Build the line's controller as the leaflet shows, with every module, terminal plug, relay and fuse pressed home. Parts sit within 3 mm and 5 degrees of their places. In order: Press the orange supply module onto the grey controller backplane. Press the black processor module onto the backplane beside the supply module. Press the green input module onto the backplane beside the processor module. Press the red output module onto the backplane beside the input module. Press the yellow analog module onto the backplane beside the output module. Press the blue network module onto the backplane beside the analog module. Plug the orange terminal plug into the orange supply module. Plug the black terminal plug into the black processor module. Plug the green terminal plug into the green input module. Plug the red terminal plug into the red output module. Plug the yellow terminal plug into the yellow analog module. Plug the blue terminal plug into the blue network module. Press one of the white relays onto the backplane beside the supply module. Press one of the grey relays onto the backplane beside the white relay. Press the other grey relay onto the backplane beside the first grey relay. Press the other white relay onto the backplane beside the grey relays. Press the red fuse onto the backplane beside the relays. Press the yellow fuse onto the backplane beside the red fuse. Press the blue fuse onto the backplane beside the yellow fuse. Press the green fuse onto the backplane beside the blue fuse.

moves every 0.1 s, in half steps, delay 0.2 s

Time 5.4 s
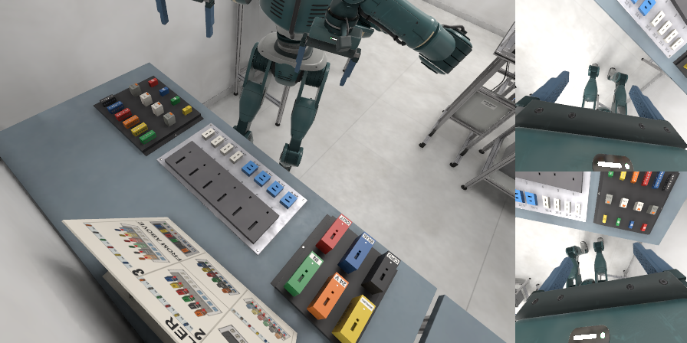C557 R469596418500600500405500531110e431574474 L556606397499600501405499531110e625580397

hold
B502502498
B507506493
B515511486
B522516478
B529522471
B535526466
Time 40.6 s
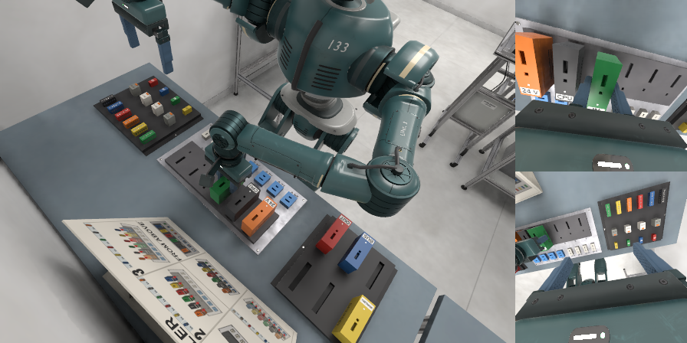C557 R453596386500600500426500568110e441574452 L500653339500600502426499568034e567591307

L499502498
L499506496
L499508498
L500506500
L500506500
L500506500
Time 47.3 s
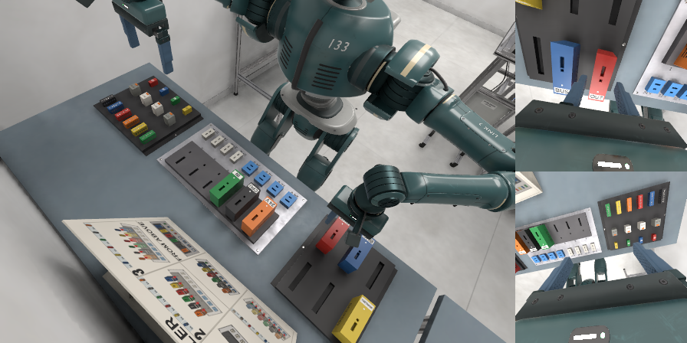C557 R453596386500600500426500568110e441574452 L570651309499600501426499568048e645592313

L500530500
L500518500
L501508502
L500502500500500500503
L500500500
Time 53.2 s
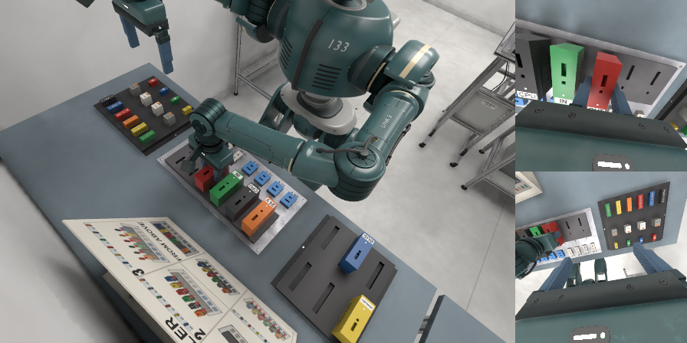C557 R453596386500600500426500568110e441574452 L489655348499600501426499568034e555592315

L500510500
L500512500
L500512500
L500514500
L500518500
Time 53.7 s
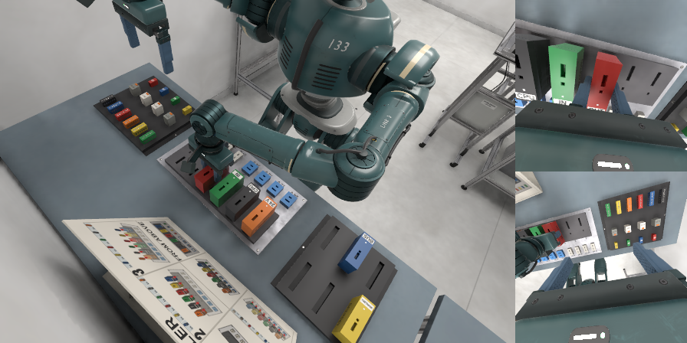C557 R453596386500600500426500568110e441574452 L489656348499600501426499568034e555592315

L500518500
L500520500
L500520500
L500518500
L500518500
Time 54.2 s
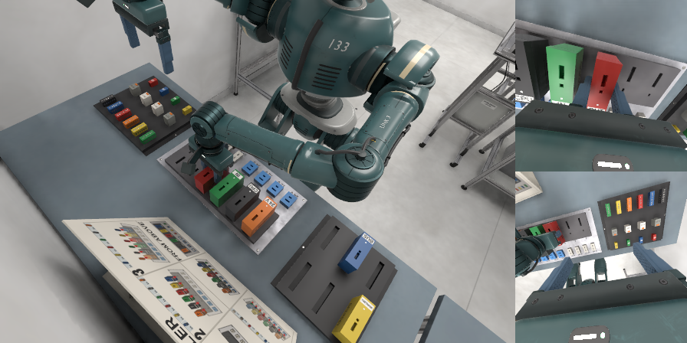C557 R453596386500600500426500568110e441574452 L489657348500600501426499568034e555593315

hold
L500512500
L500504500
L500500500
L500496500
L500494500
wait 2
L500496500500500500514
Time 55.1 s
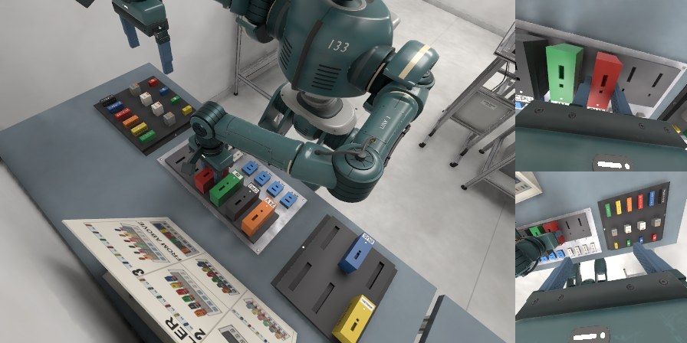C557 R453596386500600500426500568110e441574452 L489657348499600501426499568034e555593315

L500496500500500500512
hold
hold
hold
L501500502
hold
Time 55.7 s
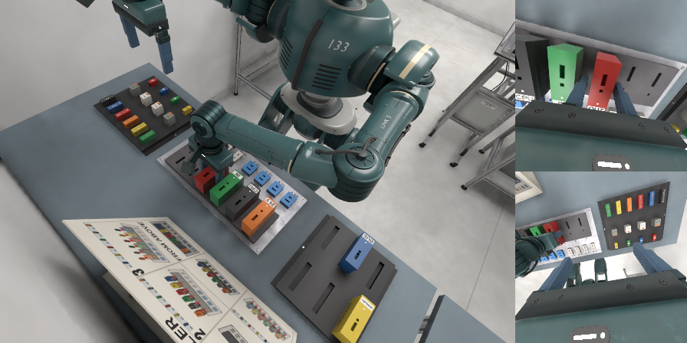C557 R453596386500600500426500568110e441574452 L489656348499600501426499568046e555592315

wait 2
R496504501500500500497 L500492500
R489512504500500500488e502498512 L500480500
R481520508e501494523 L500466500e502478499
R474526510500500500486e501494529 L503456497
R464536513e502496533 L514452483
R457544515500500500483 L530458468
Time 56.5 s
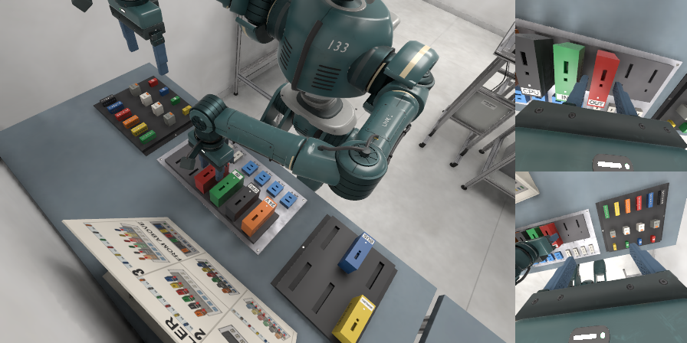C557 R450599387500600500426500568094e441574454 L489651348499600501426499568046e555590315

R455544516 L547472454
R457546515500500500483e498518528 L558490442
R457546517 L562500437
R457546515500500500483 L560502437
R457548515 L560502436
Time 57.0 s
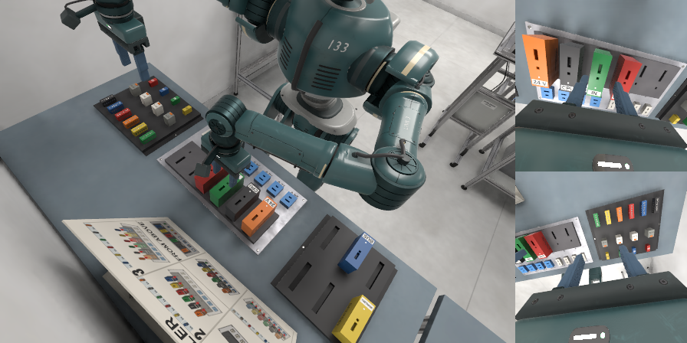C557 R439610391500600500426500568060e441576462 L500644337499600501426499568046e567586308

R457548515499500503484 L560502436499500498505
R460552514 L562502437e574496483
R466554513500500500500e500518515 L561502439
R470556511 L560502437
R472558511 L562504435
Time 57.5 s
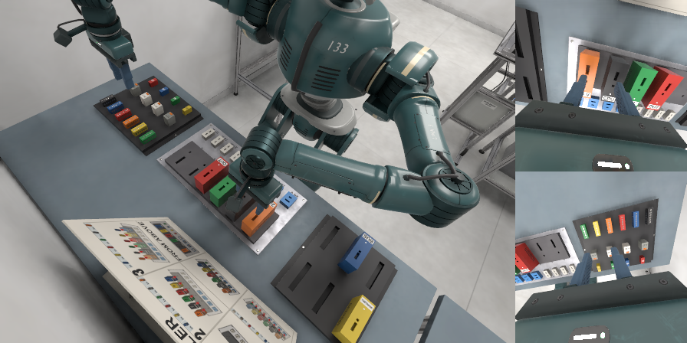C557 R428624395499600500426500568036e441582468 L516644321499600501426499568051e586586301

R480562510 L560506437
R484562509 L561502439500500500505
R487564506 L563500439
R490562503 L562502437
R496554499 L560502436
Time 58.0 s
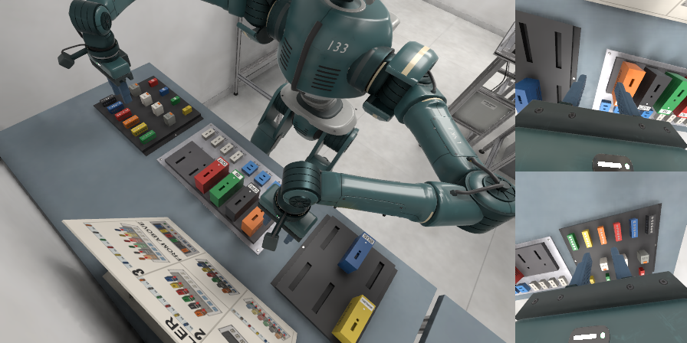C557 R422640398500600500426500568036e441587470 L532645304499600501426499568056e605587300

R497542499 L560502437
R500528500 L561502439
R500518500 L561504439
L560502437e539500511
L560502436
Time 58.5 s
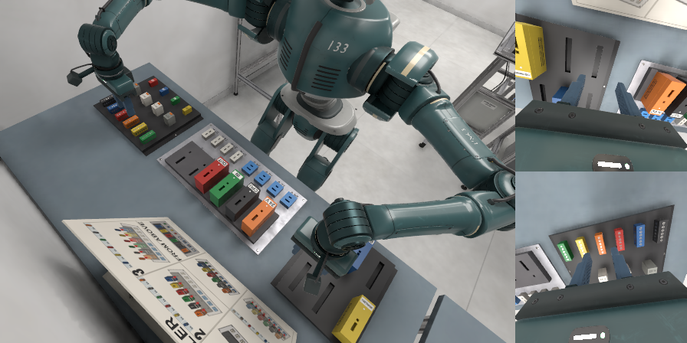C557 R422651398500600500426500568036e441592470 L548646287499600501427499568056e621589302

L560502436
L560504437
L556500443
L548500452
L538500461
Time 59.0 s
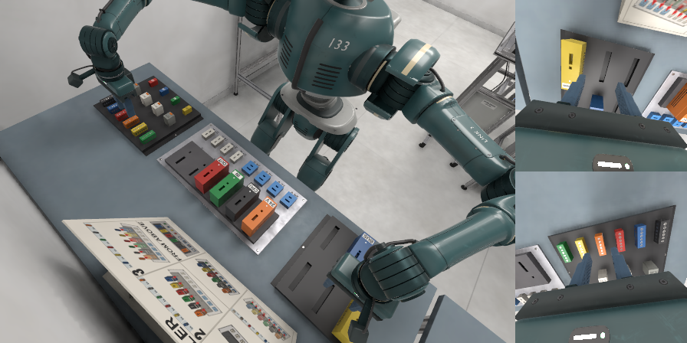C557 R421652398500600500426500568036e441591470 L564646270499600501426499568056e630590305

L530502468
L520500477
L512500486
hold
hold
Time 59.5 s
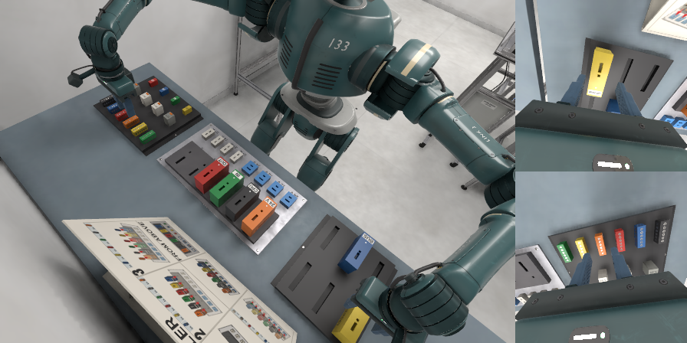C557 R421652398500600500426500568036e441591470 L573646262499600501426499568056e633591306

hold
hold
L500508500500500500503
L500516500500500500495
L500530500
L500540500500500500491
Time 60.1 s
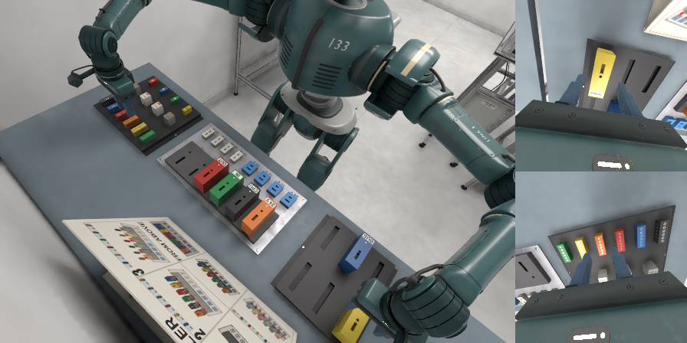C557 R421652398500600500426500568036e441591470 L573647261499600501426499568059e633591306

L500544500
L500540500
L499530498
L501518497
L502508499
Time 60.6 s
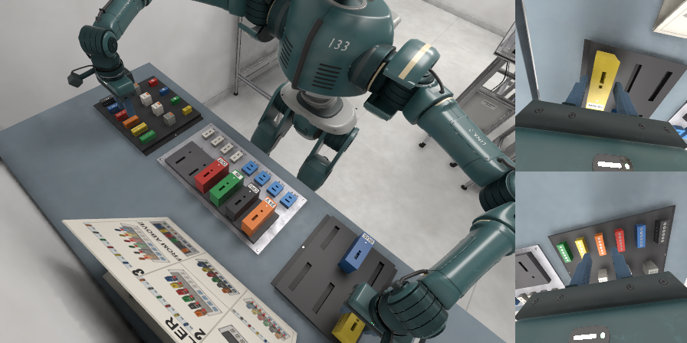C557 R421652398500600500426500568036e441591470 L573657261500600501426499568047e632593306

L500502500
hold
L500500500500500500460
L500500500500500500460
L500500500500500500460
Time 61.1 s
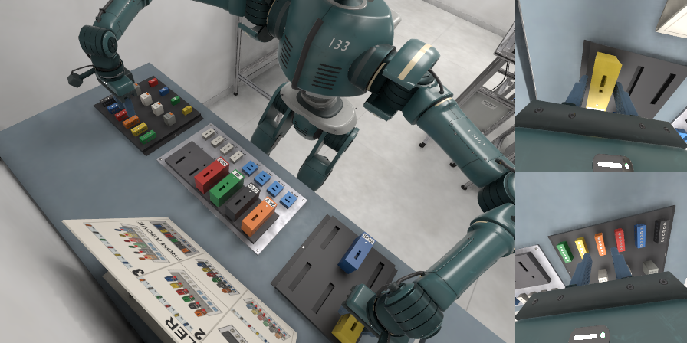C557 R421652398500600500426500568036e441591470 L573659261499600501426499568047e632594306

L500500500500500500466
hold
hold
L500494500
L500486500
L500472500
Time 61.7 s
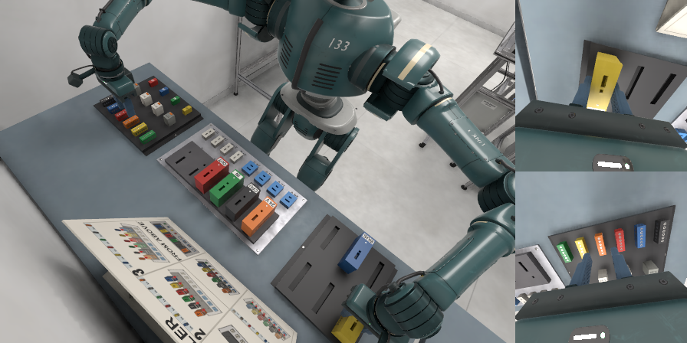C557 R421652398500600500426500568036e441591470 L573659261500600501426499568034e632594306

L500460500
L500446500
L499434503e499478503
L494422506
L485420513
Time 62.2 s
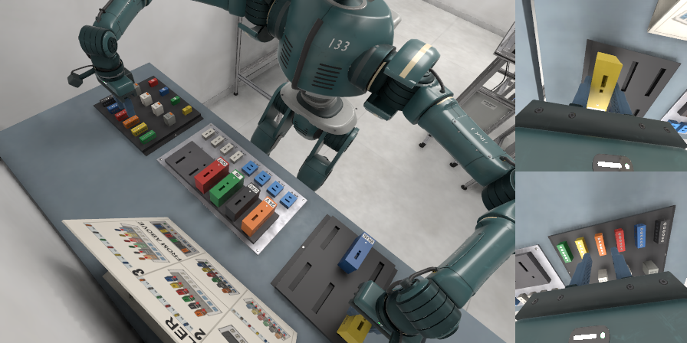C557 R421652398500600500426500568036e441591470 L573649261499600501426499568034e633592306

L466442533502500499500
L447470552
L438490563
L437498566e474490491
L435500566
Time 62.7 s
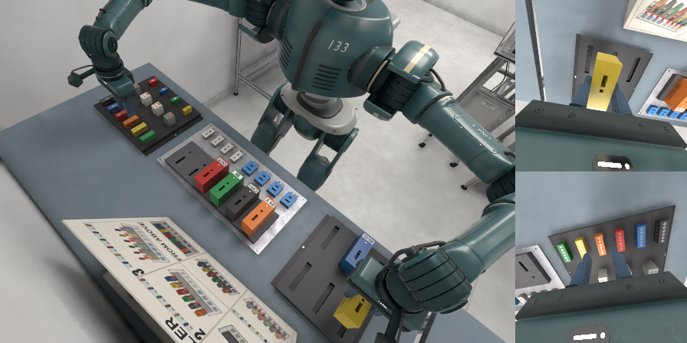C557 R421652398500600500426500568036e441592470 L565635269500600501426499568034e631587306

L435498566
L437500566
L437500566
L434500564
L434500564
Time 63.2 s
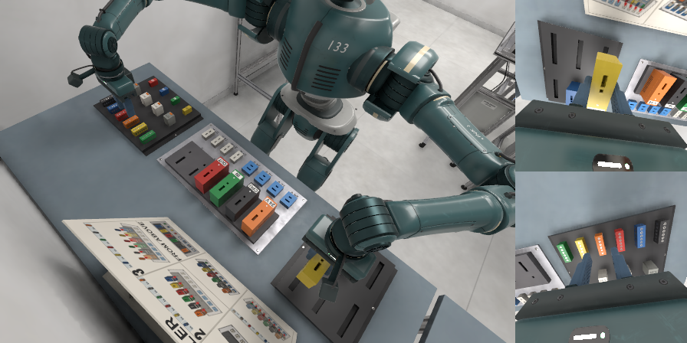C557 R421652398500600500426500568036e441592470 L548635287500600501426499568034e622586303

L435500566e443488492
L437500566
L437498566
L435498566
L437498566
